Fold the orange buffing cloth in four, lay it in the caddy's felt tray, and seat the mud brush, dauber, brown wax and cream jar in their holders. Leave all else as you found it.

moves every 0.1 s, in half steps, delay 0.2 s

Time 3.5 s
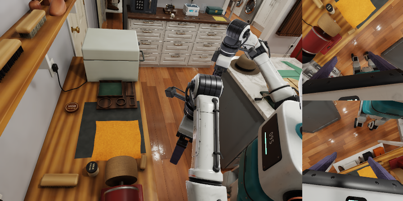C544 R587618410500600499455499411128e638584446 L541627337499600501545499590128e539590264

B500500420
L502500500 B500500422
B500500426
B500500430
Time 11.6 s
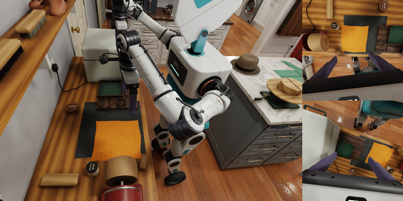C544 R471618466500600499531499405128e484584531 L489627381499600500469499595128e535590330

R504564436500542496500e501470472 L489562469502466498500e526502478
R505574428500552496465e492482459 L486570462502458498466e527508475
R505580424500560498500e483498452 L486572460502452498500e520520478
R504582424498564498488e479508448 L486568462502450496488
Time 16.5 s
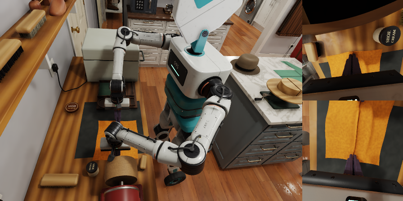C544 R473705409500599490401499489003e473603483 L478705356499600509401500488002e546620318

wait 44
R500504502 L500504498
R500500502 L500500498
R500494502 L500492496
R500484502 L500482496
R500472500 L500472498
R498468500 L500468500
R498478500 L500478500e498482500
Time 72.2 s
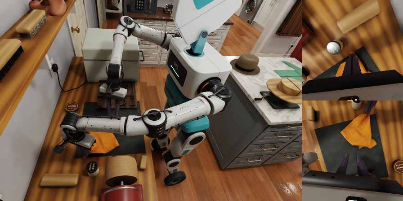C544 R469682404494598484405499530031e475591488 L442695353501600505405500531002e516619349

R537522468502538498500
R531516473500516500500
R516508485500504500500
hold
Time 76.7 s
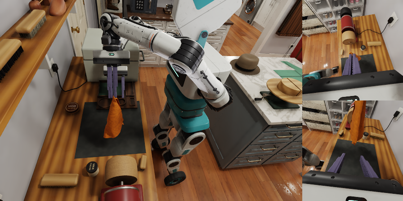C544 R471664421510566425401499486061e485608543 L475616373507584447401499485002e533559367

hold
hold
hold
hold
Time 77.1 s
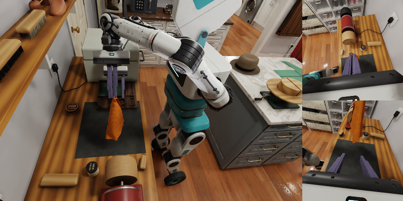C544 R471664421510566425401499486061e485608543 L475616373507584447401499485002e533559367

hold
hold
hold
hold
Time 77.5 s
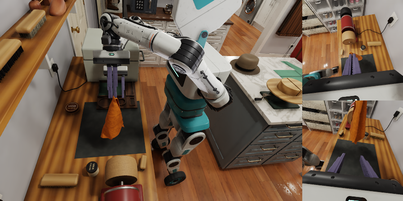C544 R471664421510566425401499486061e485608543 L475616373507584447401499485002e533559367

hold
hold
hold
hold
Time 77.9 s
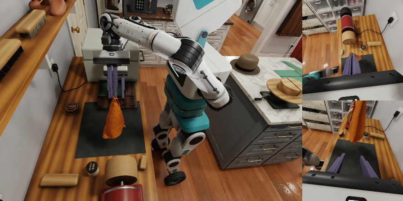C544 R471664421510566425401499486061e485608543 L475616373507584447401499485002e533559367

hold
hold
hold
hold
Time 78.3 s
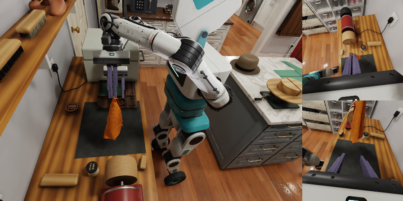C544 R471664421510566425401499486061e485608543 L475616373507584447401499485002e533559367

hold
hold
hold
hold
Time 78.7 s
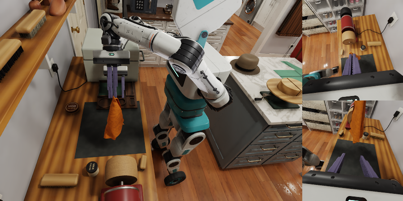C544 R471664421510566425401499486061e485608543 L475616373507584447401499485002e533559367

hold
hold
hold
hold
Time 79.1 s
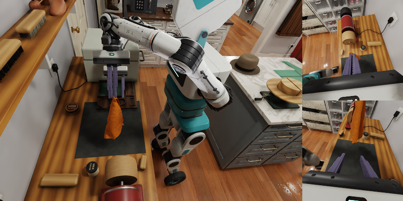C544 R471664421510566425401499486061e485608543 L475616373507584447401499485002e533559367

hold
hold
hold
hold
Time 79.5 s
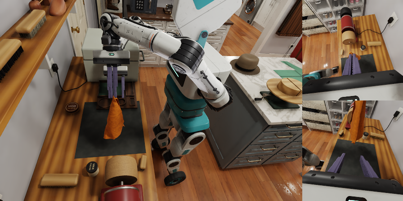C544 R471664421510566425401499486061e485608543 L475616373507584447401499485002e533559367

hold
hold
hold
hold
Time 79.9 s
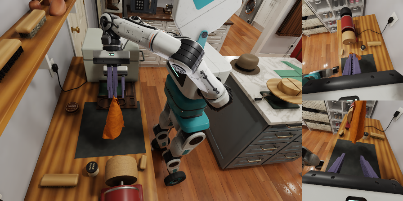C544 R471664421510566425401499486061e485608543 L475616373507584447401499485002e533559367

hold
hold
hold
hold
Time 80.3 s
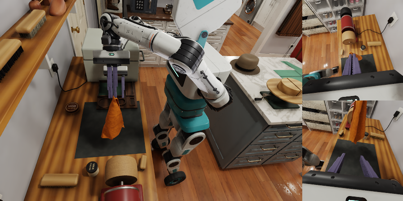C544 R471664421510566425401499486061e485608543 L475616373507584447401499485002e533559367

hold
hold
hold
hold
hold
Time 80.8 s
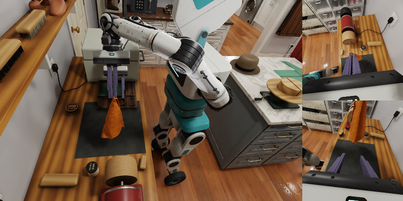C544 R471664421510566425401499486061e485608543 L475616373507584447401499485002e533559367

hold
hold
hold
hold
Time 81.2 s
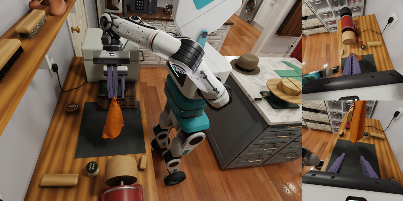C544 R471664421510566425401499486061e485608543 L475616373507584447401499485002e533559367

hold
hold
hold
hold
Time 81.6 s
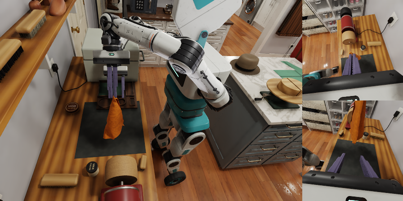C544 R471664421510566425401499486061e485608543 L475616373507584447401499485002e533559367

hold
hold
hold
hold
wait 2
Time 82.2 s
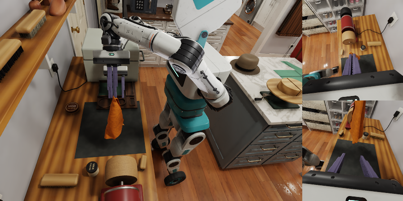C544 R471664421510566425401499486061e485608543 L475616373507584447401499485002e533559367

hold
hold
hold
hold
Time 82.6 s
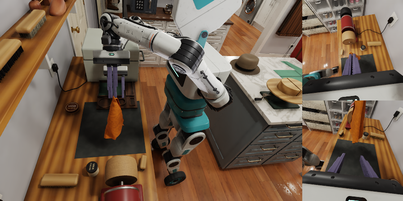C544 R471664421510566425401499486061e485608543 L475616373507584447401499485002e533559367

hold
hold
hold
hold
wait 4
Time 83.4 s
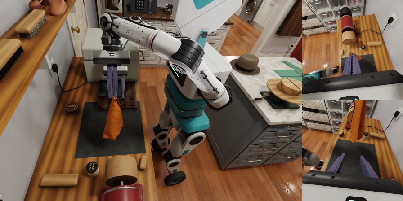C544 R471664421510566425401499486061e485608543 L475616373507584447401499485002e533559367

hold
hold
hold
hold
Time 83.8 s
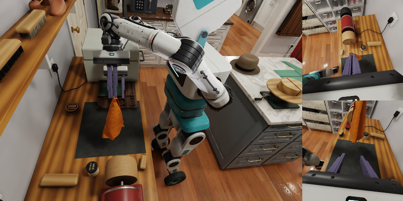C544 R471664421510566425401499486061e485608543 L475616373507584447401499485002e533559367

hold
hold
hold
hold
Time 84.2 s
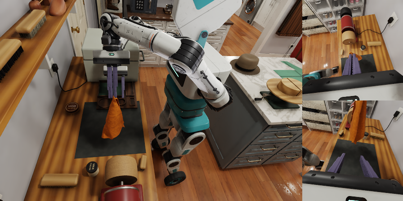C544 R471664421510566425401499486061e485608543 L475616373507584447401499485002e533559367

hold
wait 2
R508494481498508500500
R514488461496514500500
R517486451494518499500 L500500498
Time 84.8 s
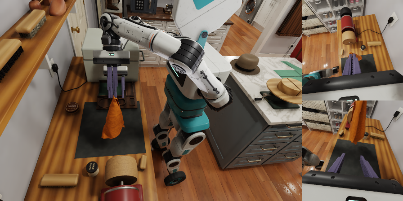C544 R471664421509566425401499487061e484607542 L475616373507584447401499485002e533559367

R517486449492522499500
R519486452490522501500e487462465
R522488456490518501504e485486464
R522488460492516499500e483512470
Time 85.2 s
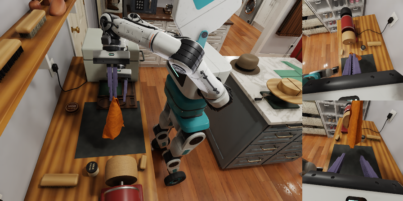C544 R474661410498562421400499501061e481599535 L475616373507584447401499485002e533559367

R516486463494514499500e482524474
R506490477496510500500e490520483
R503496490e496508496
hold
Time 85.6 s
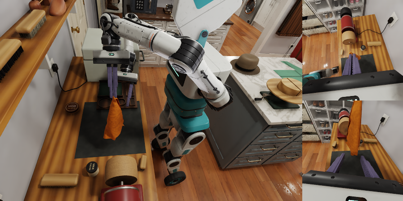C544 R479658402490558419401499512065e478602529 L475616373507584447401499485002e533559367

hold
R498500502500500500503
hold
R500500500
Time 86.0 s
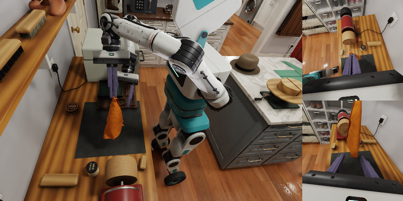C544 R479658401489557419401499513065e478602529 L475616373507584447401499485002e533560367

R500500500500500500496
hold
hold
hold
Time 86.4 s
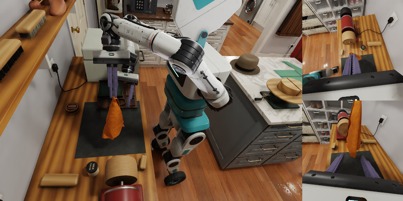C544 R479658401489557419401499513068e478602530 L475616373507584447401499485002e533560367

hold
hold
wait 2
R498516480
R496530461
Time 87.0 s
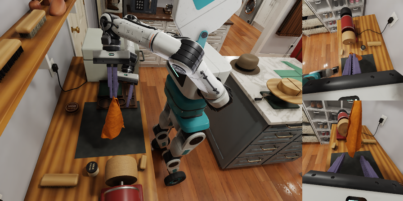C544 R479658401489557419401499513062e478602530 L475616373507584447401499485002e533560367

R498536456
R498532458
R497526466
R497518474498500500482
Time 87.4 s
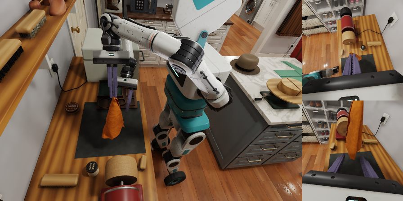C544 R478664394489558419401499513062e474609520 L475616373507584447401499485002e533560367

R498508484e496504481
R499502494500500500462e499500494
Re500502500
hold
